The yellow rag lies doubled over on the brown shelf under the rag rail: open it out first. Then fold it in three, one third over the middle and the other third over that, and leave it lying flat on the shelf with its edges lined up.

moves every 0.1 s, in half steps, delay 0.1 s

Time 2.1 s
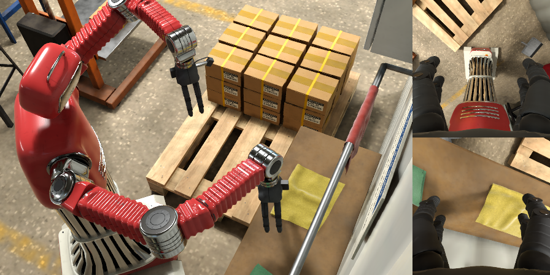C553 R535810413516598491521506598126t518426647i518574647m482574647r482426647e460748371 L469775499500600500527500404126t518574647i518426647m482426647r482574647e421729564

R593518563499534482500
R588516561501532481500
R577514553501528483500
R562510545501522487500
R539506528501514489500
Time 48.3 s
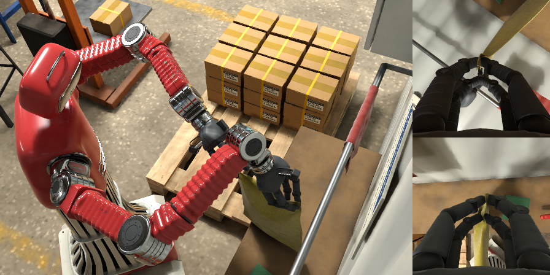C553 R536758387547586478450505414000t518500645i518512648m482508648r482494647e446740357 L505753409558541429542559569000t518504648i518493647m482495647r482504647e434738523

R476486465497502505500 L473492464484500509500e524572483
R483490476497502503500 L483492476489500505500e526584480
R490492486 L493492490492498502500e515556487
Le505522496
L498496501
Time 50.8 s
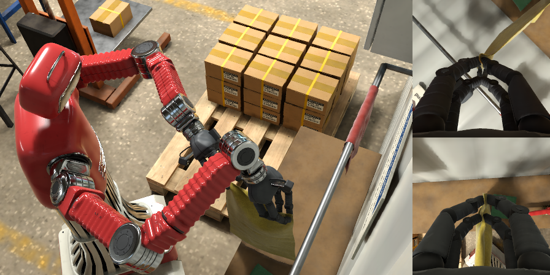C553 R530755378544587475448502414000t518500645i518512648m482508648r482494647e443740353 L499750401556534425537571560000t518504648i518493646m482495647r482504647e438752519

hold
hold
hold
hold
hold
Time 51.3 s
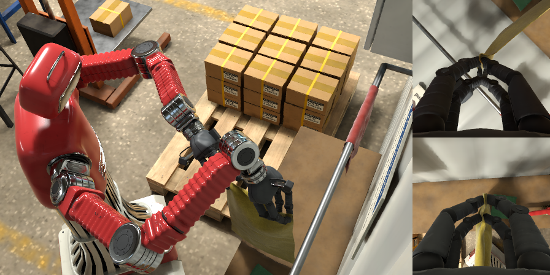C553 R530755378544587475448502414000t518500645i518512648m482508648r482494647e443740353 L499750401556534425537571560000t518504648i518493646m482495647r482504647e438752519

hold
hold
hold
hold
hold
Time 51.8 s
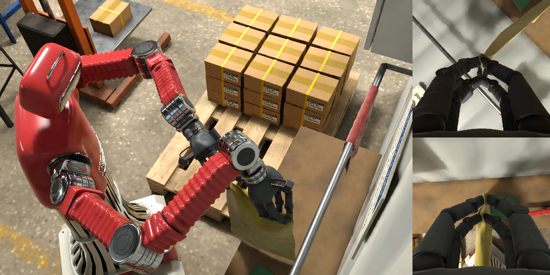C553 R530755378544587475448502414000t518500645i518512648m482508648r482494647e443740353 L499750401556534425537571560000t518504648i518493646m482495647r482504647e438752519

hold
hold
hold
hold
hold
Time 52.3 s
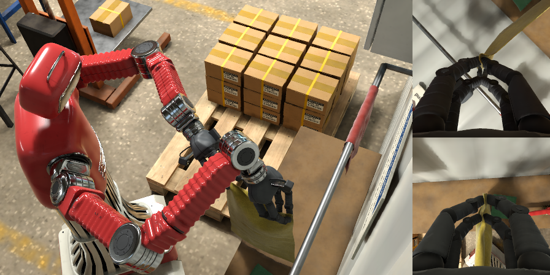C553 R530755378544587475448502414000t518500645i518512648m482508648r482494647e443740353 L499750401556534425537571560000t518504648i518493646m482495647r482504647e438752519

hold
hold
hold
hold
hold
hold
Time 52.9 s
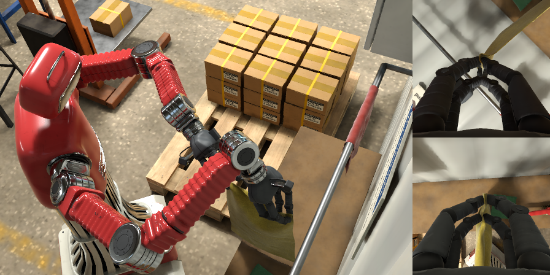C553 R530755378544587475448502414000t518500645i518512648m482508648r482494647e443740353 L499750401556534425537571560000t518504648i518493646m482495647r482504647e438752519

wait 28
R499496502 L499496502502500499500
R505496511 L503494512505500496500
R513494523501498498500 L510492522509500495500
R519492536503496495500 L516490535513502494500
R521490546503496495500 L521488544517502493500
R526490557502496493500 L525486553520502490500
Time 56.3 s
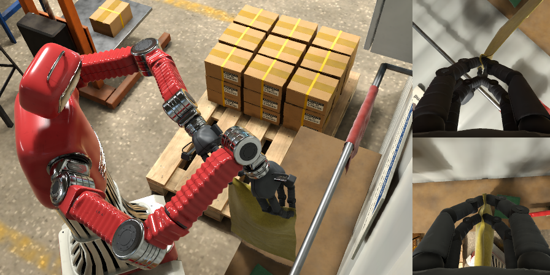C553 R533754383545586477450503414000t518500645i518512648m482508648r482494647e445739356 L502750405557537427539566564000t518505648i518493646m482495647r482504647e438750521

R531490566504496491500 L529486560524502489500
R536488575506494490500 L536486571526502491500
R540488582505492488500e525484545 L541484578528502490500
R545492587507490488500e526486549 L545486585528502488500
R549492592508488485500 L547488586530502487500
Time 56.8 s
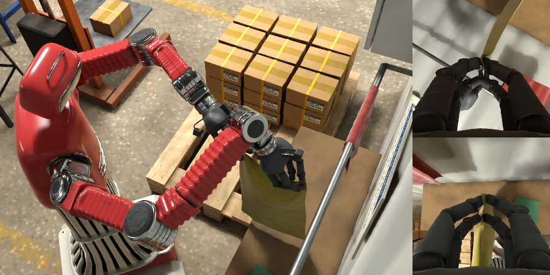C553 R543752404554583483455511411000t518500645i518512648m482508648r482494647e453735369 L512747425560549436546544577000t518504648i518492646m482495647r482504647e437745530

R549494592508488485500 L549492586528500488500
R550496590508488483500 L549492584528500488500
R551498592510488483500 L552494589528500488500
R551500592510486483500 L552496587526498489500
R553500591510486483500 L552496587526498489500
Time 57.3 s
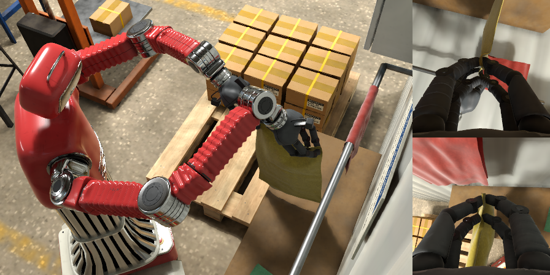C553 R557752429565576496467523409000t518500645i518512648m482508648r482494647e460736384 L525746449565557449550519584000t518504648i518492647m482495647r482504647e435742535

R553500591509486481500 L552496587524498489500
R550500588509486481500 L550496583521500488500
R550504583508484483500 L549498580521500486500
R549504580508484483500 L548502576519498486500
R545504572508486483500 L545504571515498487500
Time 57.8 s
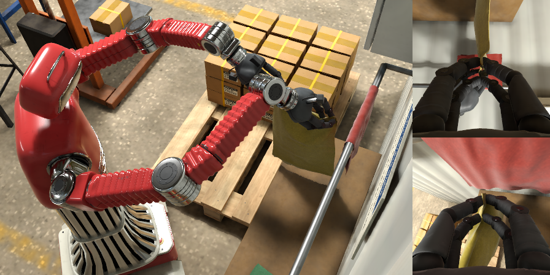C553 R570753451574566510482534408000t518500645i518512648m482508648r482494647e465739397 L538746470571559460551497586000t518504648i518492647m482495647r482504647e435742538

R540504561506488486500 L540502561513500488500
R535504552504490486500 L534500553512500490500
R528502542505492488500 L528500542508500492500
R524502535504494491500 L522500533506500492500
R517500524502496493500 L515500525507498494500
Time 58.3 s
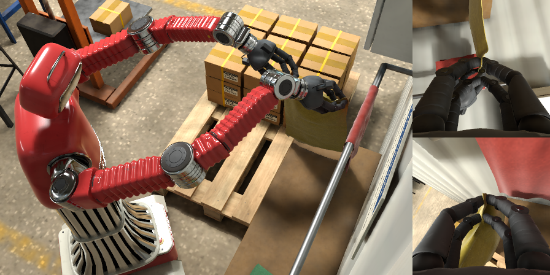C553 R581755468580557521496540408000t518500645i518512648m482508648r482494647e469744411 L549747486576556467550483585000t518504648i518493646m482495647r482504647e436744540

R510500520500496494500 L510498520
R502496508 L505496509
hold
hold
R500496500502500499500
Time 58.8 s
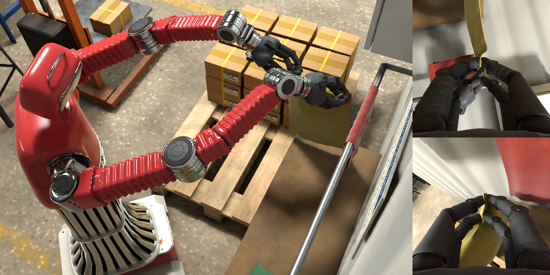C553 R584755472581553523499541409000t518500645i518512648m482508648r482494647e469745415 L552748490578555469548479585000t518504648i518493647m482495647r482504647e436745540

hold
hold
hold
hold
hold
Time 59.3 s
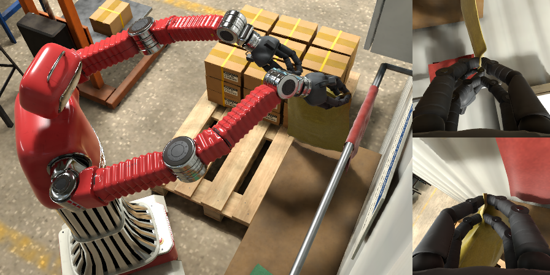C553 R584755472581553524499541409000t518500645i518512648m482508648r482494647e469745416 L552748490578555469548479585000t518504648i518493647m482495647r482504647e436745540

R498496499
hold
hold
hold
hold
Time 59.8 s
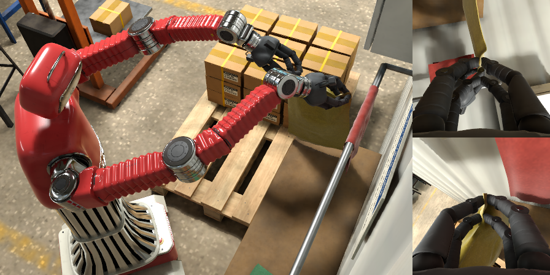C553 R584755472581553524499541409000t518500645i518512648m482508648r482494647e469745416 L552748490578555469548479585000t518504648i518493647m482495647r482504647e436745540

hold
hold
hold
hold
hold
hold
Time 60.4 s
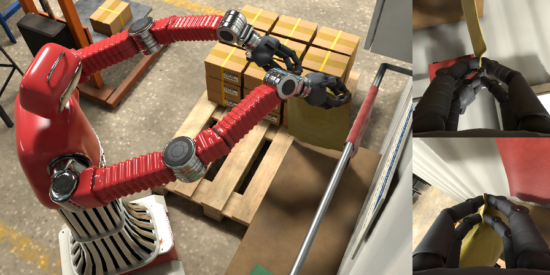C553 R584755472581553524499541409000t518500645i518512648m482508648r482494647e469745416 L552748490578555469548479585000t518504648i518493647m482495647r482504647e436745540

hold
hold
hold
hold
hold
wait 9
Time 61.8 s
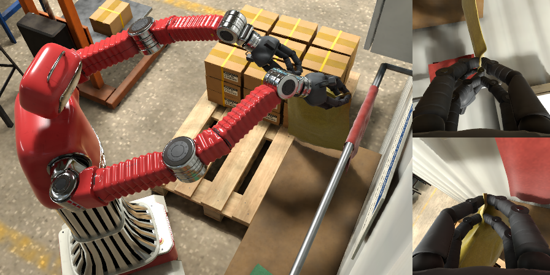C553 R584755472581553524499541409000t518500645i518512648m482508648r482494647e469745416 L552748490578555469548479585000t518504648i518493647m482495647r482504647e436745540

hold
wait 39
R495508489496500499500 L498504486496500501500
R494520477492500500500 L496510470489498505500
R489530460491502505500 L491518453482496509500
R482530449491506507500 L482522445480494512500
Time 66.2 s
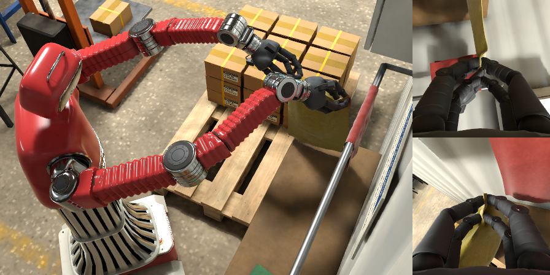C553 R583758469581554521499538407000t517500645i518512648m482508648r482494647e469746412 L551749486576555467548485586000t518504648i518493646m482495647r482504647e436745538

R474528443492508508500 L474528443479496512500
R468528438493510510500 L469530440479498514500
R466530439494512510500e490494443 L467534441482500516500
R467536441493512510500e487494447 L467536441483500513500
R467538441493510510500 L467542443485500513500
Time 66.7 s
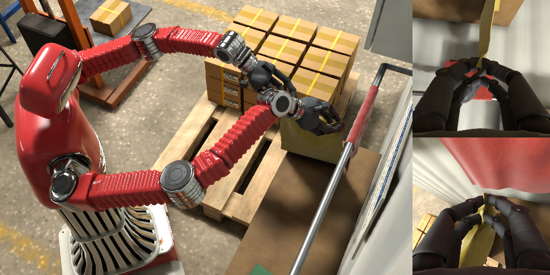C553 R576769451578562509487530406000t517500645i518512648m482508648r482494647e467746394 L544759469570558458546509588000t517504648i518493646m482495647r482504647e438750537

R469540442494508510500 L468544447486502510500
R472542445496508509500 L471546448488502510500
R472550445496508509500 L471550448488502508500i500541471
R471548448496506507500 L471552450490502507500
R472548445496506507500 L471552450490500507500
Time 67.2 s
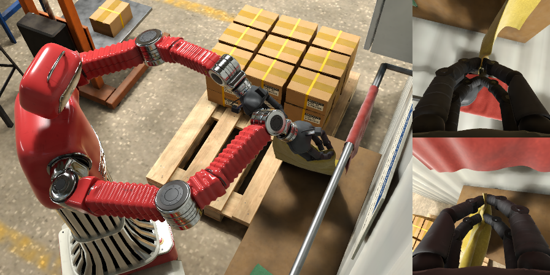C553 R569780438573568502479525406000t517500645i518512648m482508648r482494647e465748384 L537771456565558451545521586000t517504648i518493646m482495647r482504647e439756538

R473548447498504507500 L471552450491502505500
R476550451500504506500 L474552451495504504500
R476552451500502508500 L474556451496504501500
R475550449503502510500 L473554449498506499500
R477550448505502511500 L472556454499508498500
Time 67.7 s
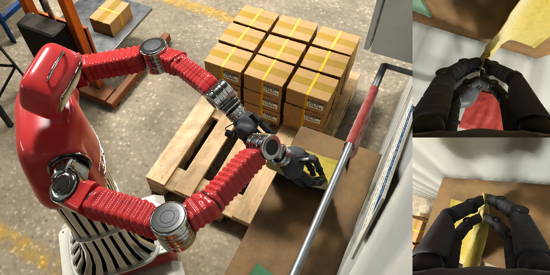C553 R563794424569573498474523406000t517500645i518512648m482508648r482494647e461753371 L531786442562557447546528584000t517504648i518493646m482495647r482504647e440764536

R478550450505500511500 L472556454499508496500
R478552450507500510500 L475556455501508496500e500526485
R478550450508500512500 L474556453503510495500e499524482
R480548450511498516500 L475554455504510493500
R482548449515498517500 L472560454504512493500
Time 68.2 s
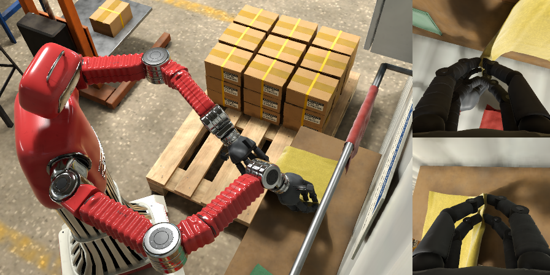C553 R556810409559580504471526408000t518500645i518512648m482508648r482494647e455761359 L524804429560555442555524580000t517504648i518493646m482495647r482504647e441773530

R482546449520496519500 L475554455506514490500
R482542451523496523500 L473554456508514485500
R485538452526496526500 L474550458508514483500
R485538454528498525500 L475550461508514485500
R487534462527498523500 L481544468509510487500e497520476
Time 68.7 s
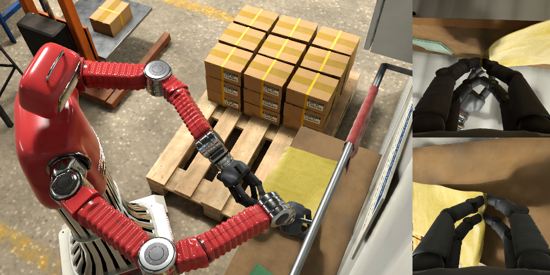C553 R552823397541588524467539414000t517500645i518512648m482508648r482495647e451767354 L517819417558552438567512573000t517504648i518493646m482495647r482504647e440782524

R486532466525498522500 L482542472507508488500e497516480
R491524476519498517500 L486532479506506490500e496518485
R494516485514498513500 L490520486505504495500
L492508494501502498500
R497500497
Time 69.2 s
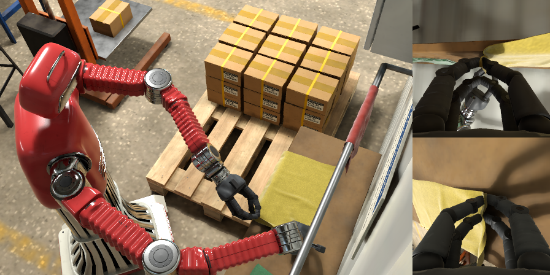C553 R550829392528588538462547420000t517500645i518512648m482508648r482495647e453771355 L515826412559551438571504570000t517504648i518493646m482495647r482504647e440785520

hold
hold
hold
hold
R500496500
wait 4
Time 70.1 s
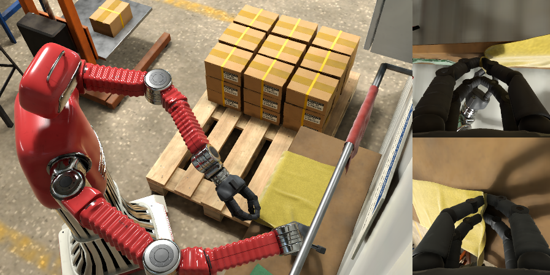C553 R550829392528588538462546420000t517500645i518512648m482508648r482495647e453772355 L515827412559551437571504570000t517504648i518493646m482495647r482504647e440786520

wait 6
R498496501t501525483i500457470m500458469r500541469 L499496496t502469478i500539472m500539470r500461469
R501494502t501512491i500471482m500472482r500526482 L498494492t502485488i500522486m500522484r500478484
R501494502502500501500t501491499i500495495m500498495r500500496 L495494489t502512497i500492498m500491497r500510497
R498494499t501479501i500509498m500513499r500485499 L490496488t501525499i500474501m500473500r500528500
R494496493499502502500t501478502i500512499m500515500r500483500 L484498488503502497500t501528499i500469502m500473501r500528501
R492496492497502503500t500484502i500513501m500515501r500483501 L480496487505504495500t500519500i500477502
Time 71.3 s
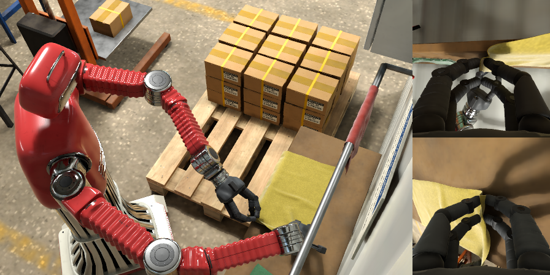C553 R550829392527588539461547421003t518491645i518511645m482510645r482491645e453772355 L514826410559551437571504570012t518516646i518487644m482487645r482512645e439786518

R491496490495500505500t500495501i500506501m500506501r500493501 L475496492508508492500t500507500i500491500
R490496488493500506500t500501500m500501500 L470498496511512487500t500500501i500499500m500497500
R492496488491500507500t500502500r500501500 L468498503519518478500e505482517
R492496488490500509500i500499500 L467500507525524472500t500499500e505470519
R493498490488502510500r500501500 L472502510530530467500e506462515
